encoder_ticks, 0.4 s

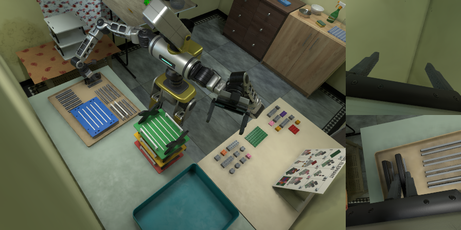R joints 78 76 -113 81 97 -80 8, 285 -502 70, -42 4 -91, 9 100 0, 11. L joints 145 92 -87 116 -117 80 -146, 393 490 652, 93 34 -17, -34 94 0, 110. Torso joints 476. Base. Camera 875 558 1268, -51 -30 -81, -64 76 12
2934,2915,761,2967,3149,1141,2138,11,3698,3090,1055,3367,715,2956,391,110,476,0,0,2048

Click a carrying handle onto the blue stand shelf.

3012,2916,800,3059,3148,1033,2235,0,3698,3090,1055,3366,716,2956,391,110,476,0,0,2048
